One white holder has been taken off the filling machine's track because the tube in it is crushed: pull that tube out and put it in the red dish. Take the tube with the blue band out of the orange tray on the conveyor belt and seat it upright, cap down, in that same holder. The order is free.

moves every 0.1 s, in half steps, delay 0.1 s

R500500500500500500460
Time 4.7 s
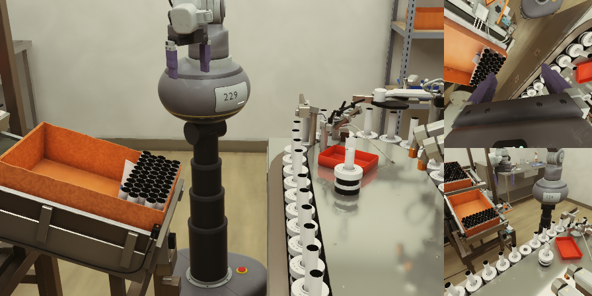C522 R476584587500600500576500565094e484479657

R527508500497500497460
R567520500491502492460
R606534500486502488500
R629540501482504487500
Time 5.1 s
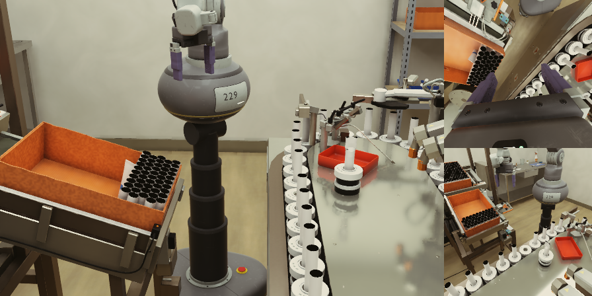C522 R481586586502600498577500564092e485479657

R636542499482502487468
R636540499481504486500
R635540500482502484500
R636540502482504484500
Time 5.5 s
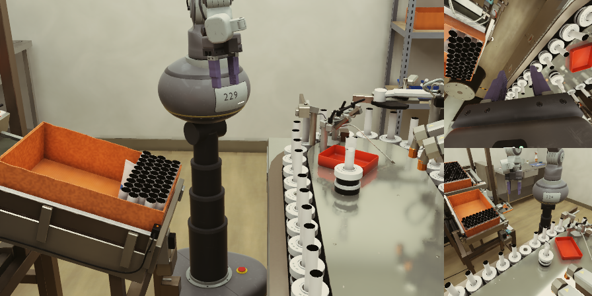C522 R503593586509599488578501563050e491479657

R635542500482504484500
R638542500482504484500
R636542499482502484500
R636540499481502486500
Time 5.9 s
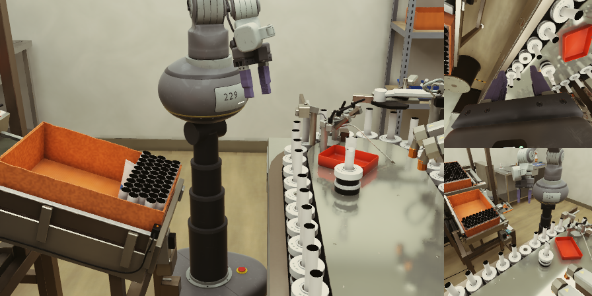C522 R525599586516596478579501561050e497481655

R636540499481502486500
R636540499481504486500
R636540499482504484500
R636540499482504484500
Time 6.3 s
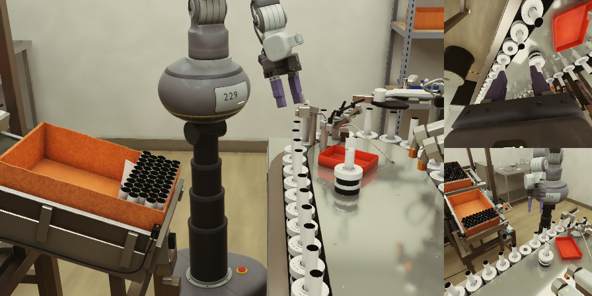C522 R544605585522593469580501560050e507486652

R630542497482502484500
R621548491481502486500
R601552484482502487500
R578554478484502488500
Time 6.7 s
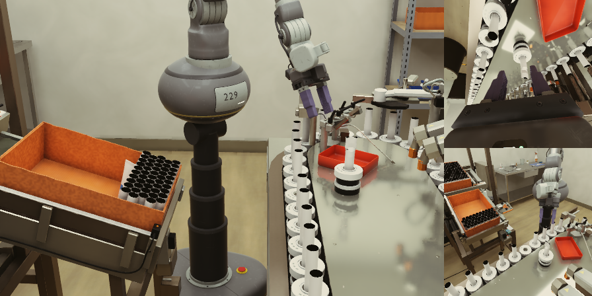C522 R567613584529586459581500559050e519493650

R551546475488502490500
R530536478491502492500
R514522483
R508512491
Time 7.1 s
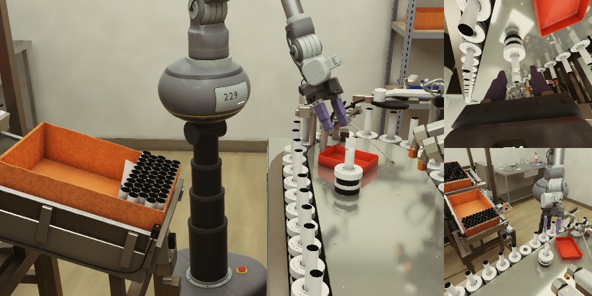C522 R576621580533582453582500558050e526502645

hold
hold
hold
R500506497
R503530481
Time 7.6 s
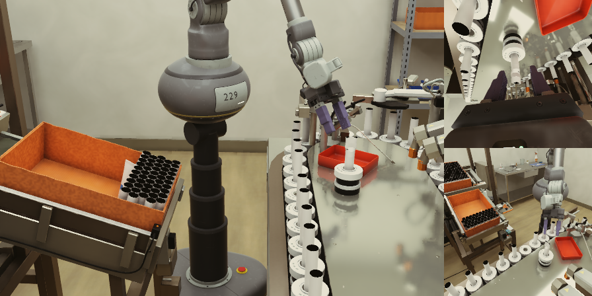C522 R576622579533581453582500557050e526504644

R507556464
R512572452
R516574451
R518564460
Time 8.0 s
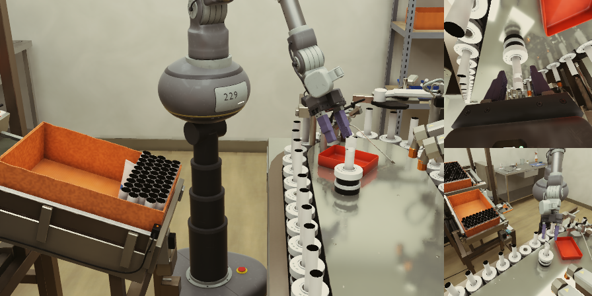C522 R577629575533582453582500557050e528511640

R519552469
R517542475
R514534481
R510522488498500499500
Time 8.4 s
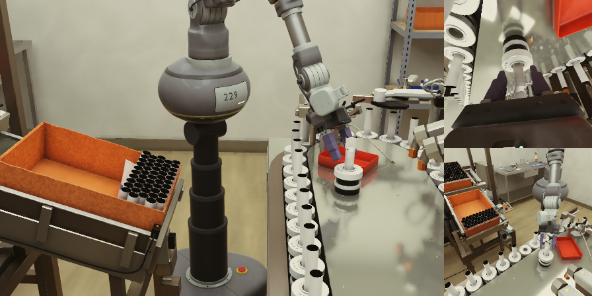C522 R580638569533582453582500557050e530521635

hold
hold
hold
hold
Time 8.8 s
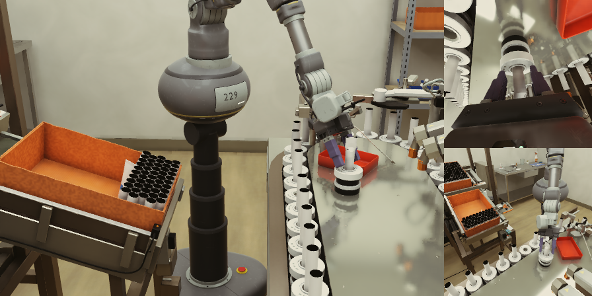C522 R581641567534581452582500557050e531525634

R499500502500500500466
hold
hold
R500498500
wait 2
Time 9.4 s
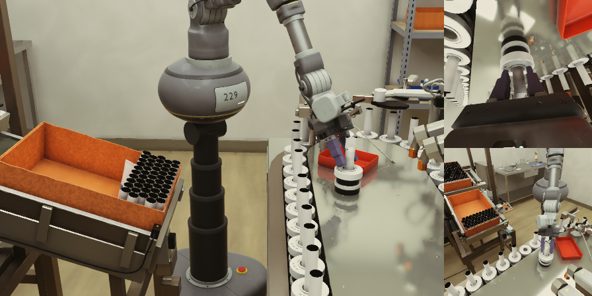C522 R581641568534581452582500557025e531525634

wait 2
R500490500
R500476500500500500490
R500458500
R499442502
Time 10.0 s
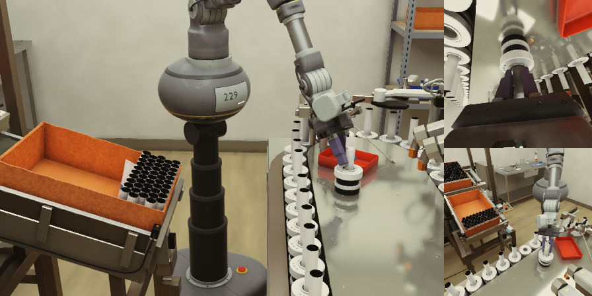C522 R581640567534581452582500557022e531524635

R499444502
R499460502
hold
hold
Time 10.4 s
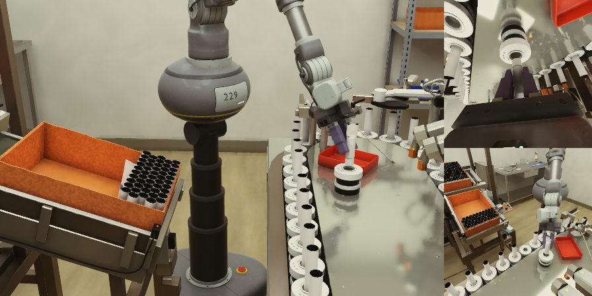C522 R581632568534581452582500557022e530517637

hold
hold
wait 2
R505498510500492500500
R513496522500482500500
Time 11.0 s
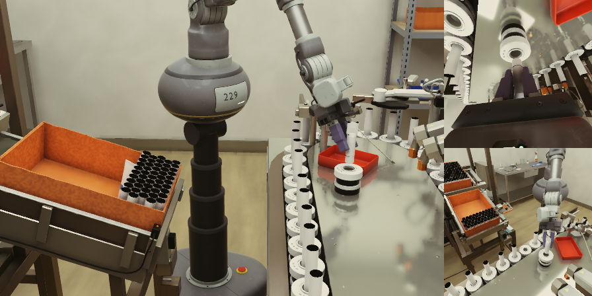C522 R581631568533581452582500557022e530517638

R519494533500472500500
R524494539501468498500
R527494545501464498500
R529494549501460498500
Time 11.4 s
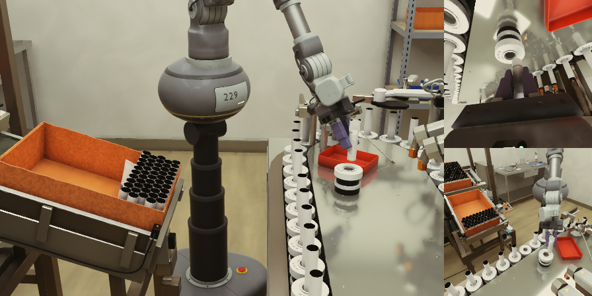C522 R584630572538581456575500567022e526516636

R531496553501456498500
R531500556503454500500
R532506557503454500500
R532510557501452498500
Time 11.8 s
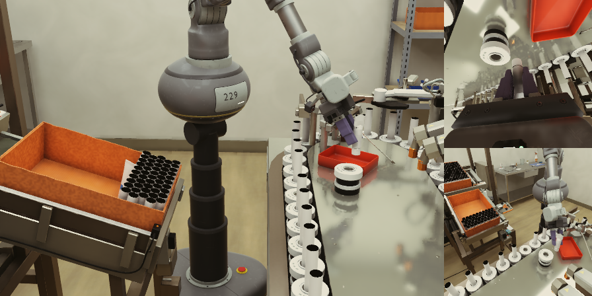C522 R589630580547582467558500582022e519516632

R531514556501452498500
R528520556501452498500
R527522555501452498500
R527528555501454498500
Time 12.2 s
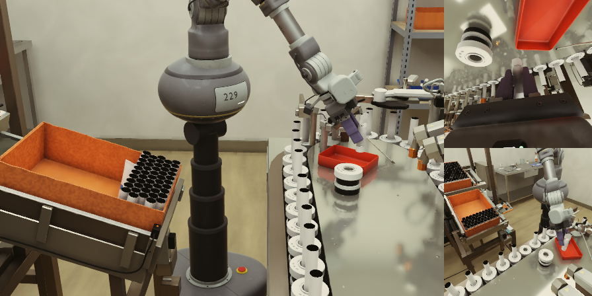C522 R594632588554582481534500594022e513521627

R525546548501460498500
R520564538501468498500
R512576526503478500500
R507574514
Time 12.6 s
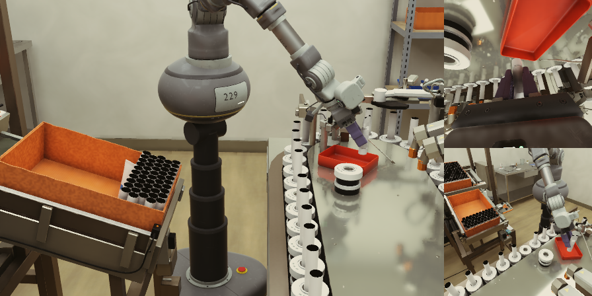C522 R598639596557582494511499599022e510530623

R500562506
R500546503
R499526502
R499512502
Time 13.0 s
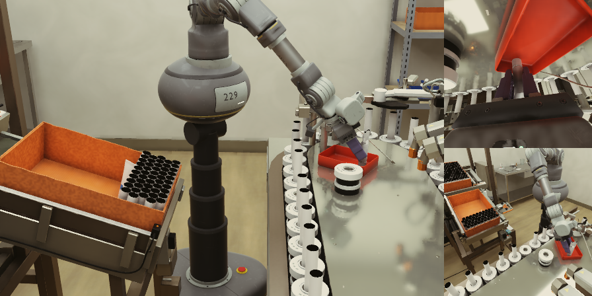C522 R599649598557582498506498600022e510541621

hold
hold
hold
R500500500500500500524
hold
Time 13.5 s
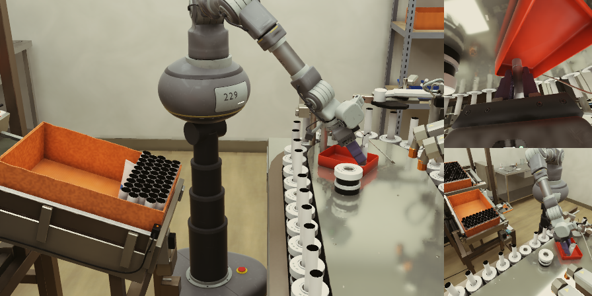C522 R599651598557582498506498600022e510542620

hold
hold
R500498500
hold
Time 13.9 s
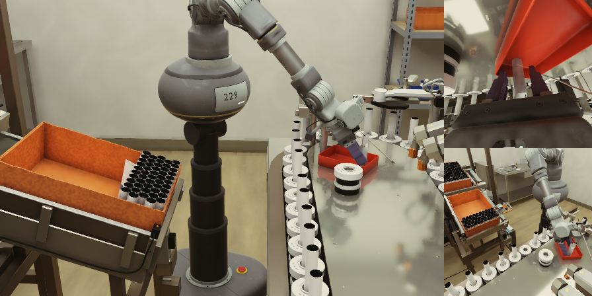C522 R599651598557582498506498600046e510542620

R497494500
R477468502
R456438502
R434408503
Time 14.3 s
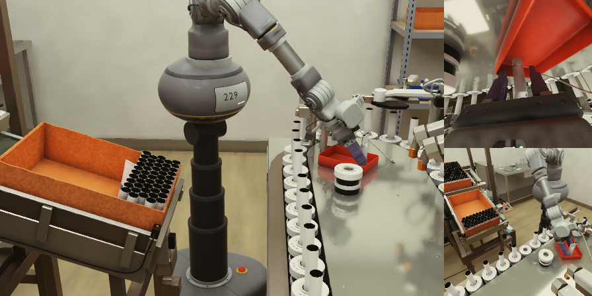C522 R598650598557582498506498600046e509541620

R419394501
R405396497499500502500
R391406488500500503500
R378426479500500506500
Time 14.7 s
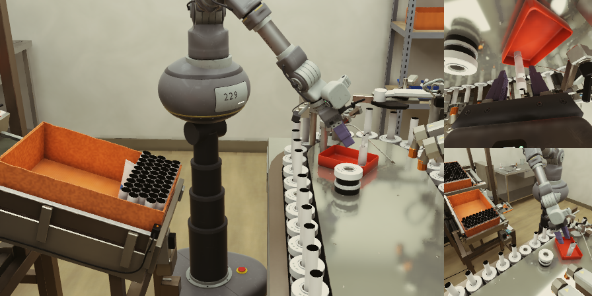C522 R587635598558582497507499600046e498526622

R369448468502500507500
R363468460502500510500e398468517
R359480455502500510500e401480517
R358486453502500510500e405486518
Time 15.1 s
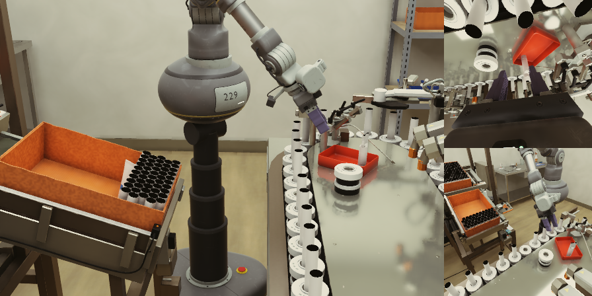C522 R567625594555584497507499600046e481517625

R355488454502500510500e406492519
R356490452501500508500e412494522
R356490452501500508500
R358490453501500508500
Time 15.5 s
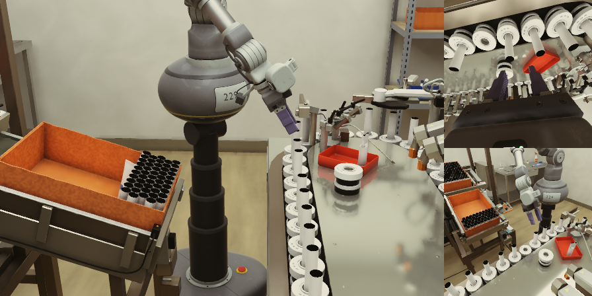C522 R544623587550586497507499600046e466515628

R358490453501500511500
R358490453501500511500
R358490453501500511500
R358490453502500510500
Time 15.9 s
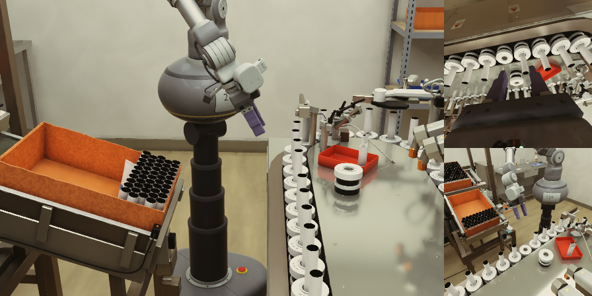C522 R521621580546589497507499600046e454515632

R358490453501500508500
R358490453499500510500
R359490455499500510500
R359490455501502511500
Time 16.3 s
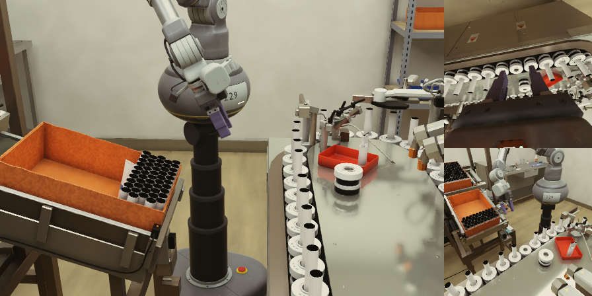C522 R498620572542591498507499600046e445516636

R358490453501502511500
R358490453501502511500
R358492453499500510500
R361492453499500510500
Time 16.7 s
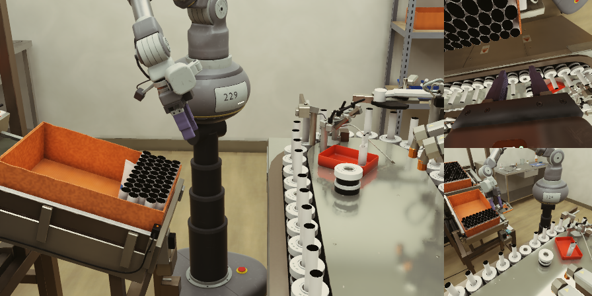C522 R475618565536593498508499600046e439520638

R359490452499500510500
R358492453499500510500
R361496456501500511500
R374520462501502511500
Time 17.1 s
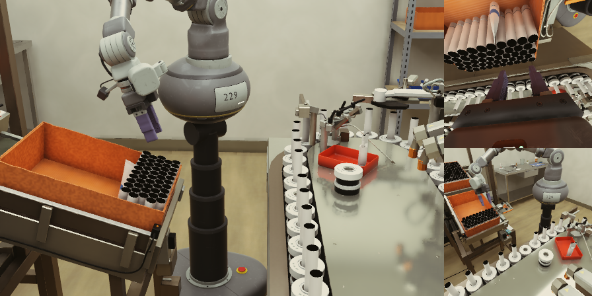C522 R452616558532595498508500600046e436527636

R392546472501502511500
R421568484
R447572494499500507500
R469560499
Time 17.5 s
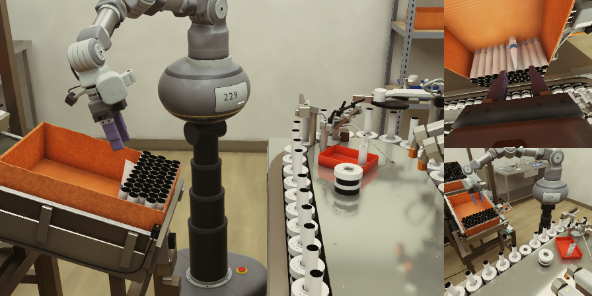C522 R433622553527596499509499600046e436540632

R483544501499500504500
R492526501
hold
hold
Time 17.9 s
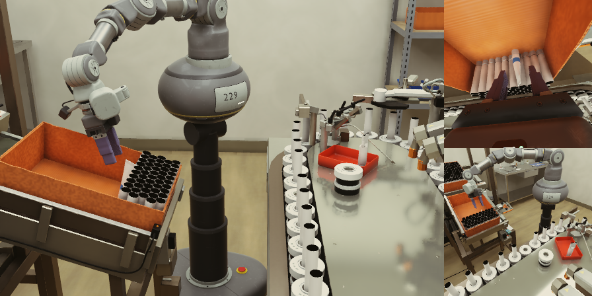C522 R429630553525597498508499600046e436547631

hold
R500500500
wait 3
R508536497
R517570493
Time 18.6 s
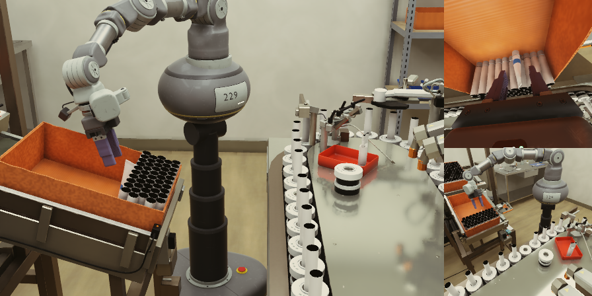C522 R429631553525597498509500600046e436548631

R521592491498498499500
R521584491
R515566495
R511550496
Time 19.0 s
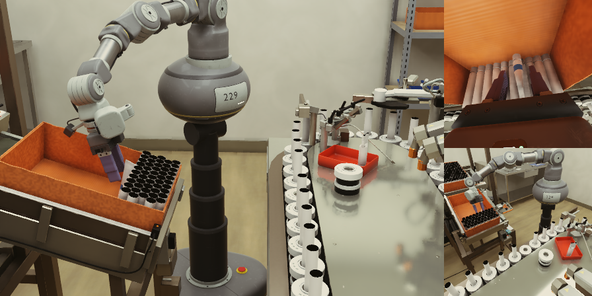C522 R431642551525597498508500600046e439557629

R508532497
hold
hold
hold
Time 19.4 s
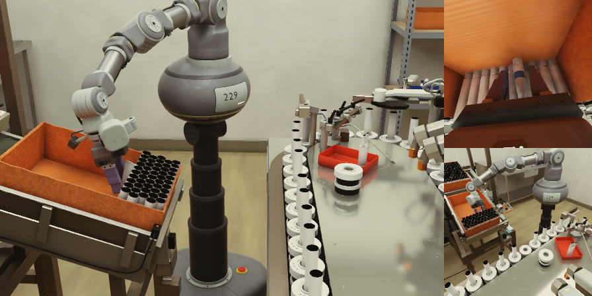C522 R433649551525597498508500600046e442563628

R500498500500500500468
hold
R497498500
hold
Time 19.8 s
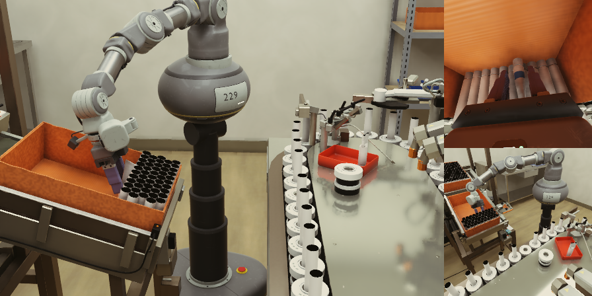C522 R433649551525597498508500600030e442563628

hold
hold
R500500500500500500492
hold
hold
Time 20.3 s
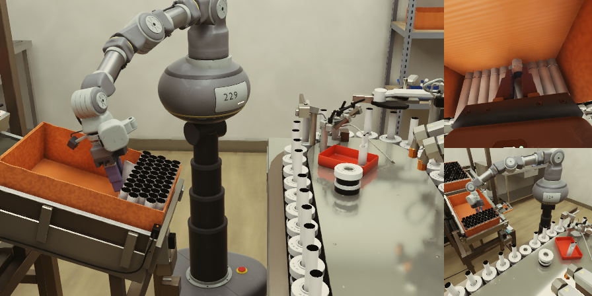C522 R432649551525597498508500600020e442563628

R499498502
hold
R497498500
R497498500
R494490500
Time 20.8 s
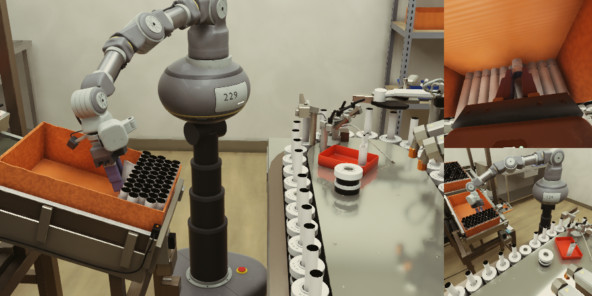C522 R432649551525597498508500600020e442563628

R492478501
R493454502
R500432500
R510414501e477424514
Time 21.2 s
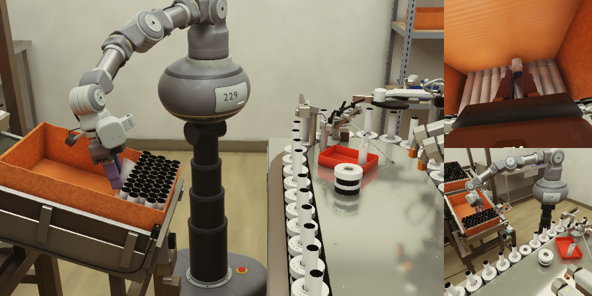C522 R431646551525597498508500600021e441561628

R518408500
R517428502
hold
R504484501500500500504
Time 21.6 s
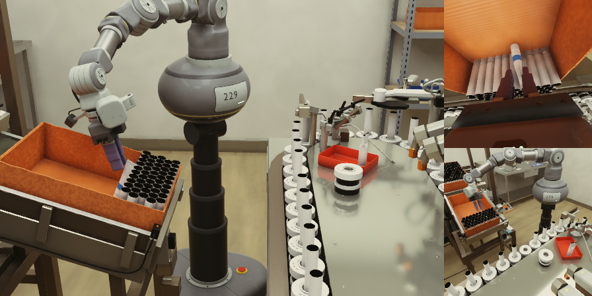C522 R433633551525597497508501600021e438549630

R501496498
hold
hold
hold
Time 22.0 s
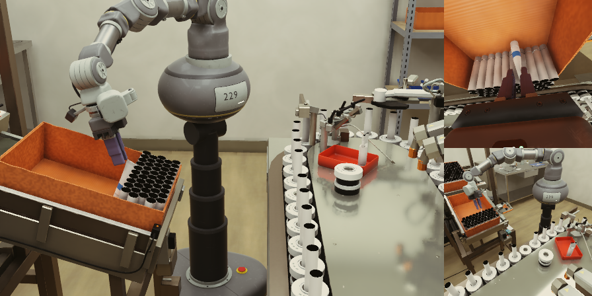C522 R434631551525597498508500600012e438548630

hold
hold
R500498500500500500531
hold
hold
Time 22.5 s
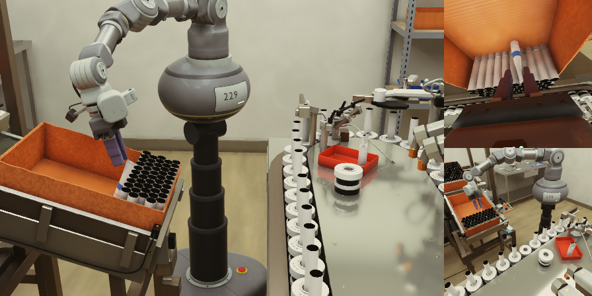C522 R434631551525597498508501600036e438548630

hold
hold
R499502502499500504500
R495506503498500509500
R490510505497498513500
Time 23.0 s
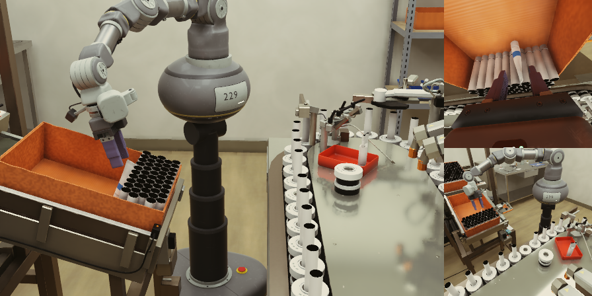C522 R433631550524597497508501600046e438548630

R489512504495498515500
R489510504495498515500
R490508502497498513500
R493506502496500510500
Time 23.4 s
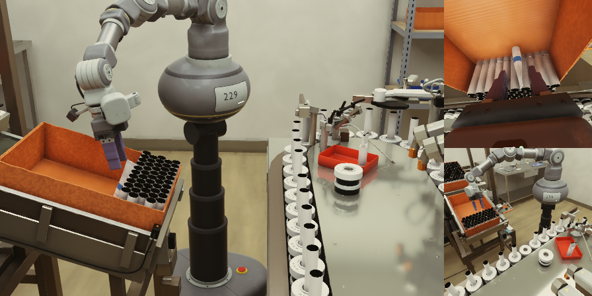C522 R432633551517599495507504600046e437544631

R493506502496500510500
R493504502498500509500
R496502502
R499502502
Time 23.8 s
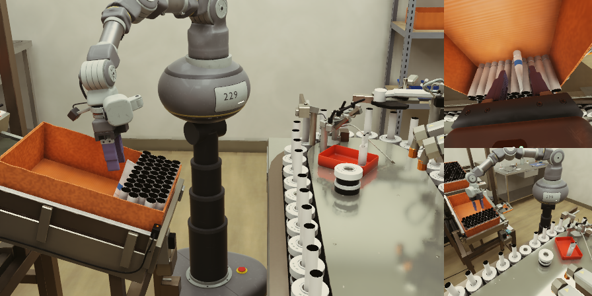C522 R430634551511599494506505600046e437542631

hold
hold
hold
R504528498
R505556497
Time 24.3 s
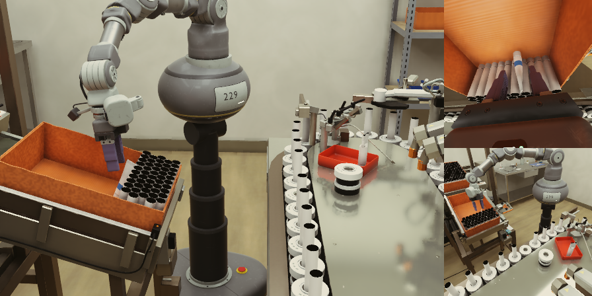C522 R430634551511599494506505600046e438542631

R508574497
R507568495
R504554498
R504542498
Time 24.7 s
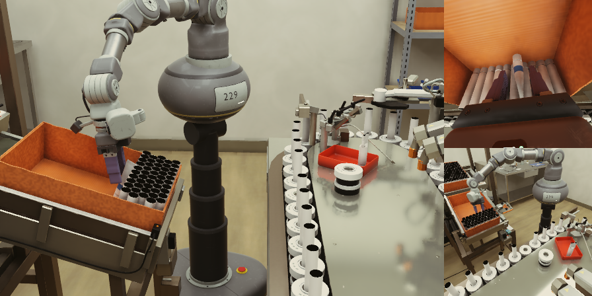C522 R431644551511599494506505600046e439549629

R503528500
hold
hold
hold
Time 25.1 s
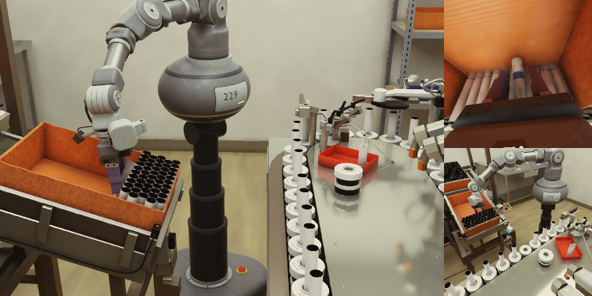C522 R432649550511599494506505600046e440554628

R500500500499500502467
hold
hold
hold
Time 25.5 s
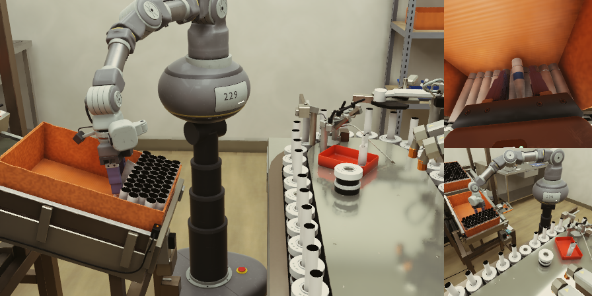C522 R432649550510599494506506600040e440553629

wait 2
R500496500
R497490500
R494478500
R496458502
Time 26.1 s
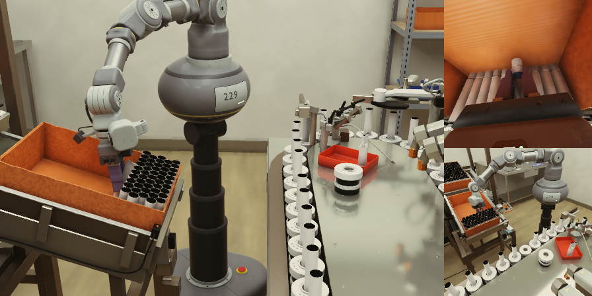C522 R432649550510599494506506600021e440553629

R502436501
R511414499
R518406500
R516426500501500498500
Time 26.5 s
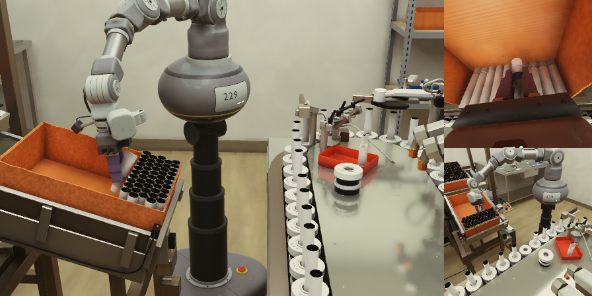C522 R432641550510599493506506600021e439546630

hold
hold
R500496500
hold
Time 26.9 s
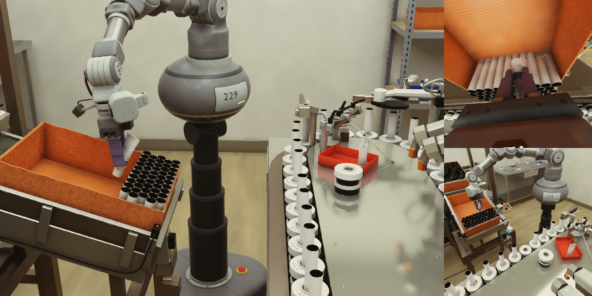C522 R434631550510599494506506600021e439539631

hold
hold
R511466499
R523432498
R541396499
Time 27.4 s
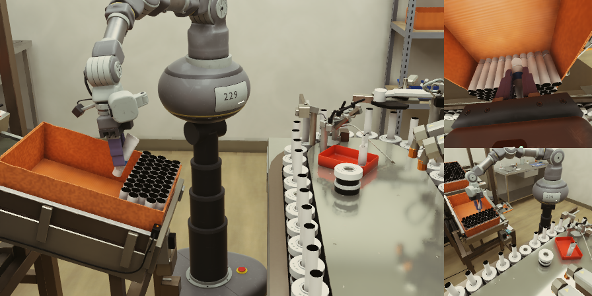C522 R434631550511599494506505600021e439539631

R557386502500500497500e512422516
R584404507499500492500
R610436511500502484500
R632470516500502482500
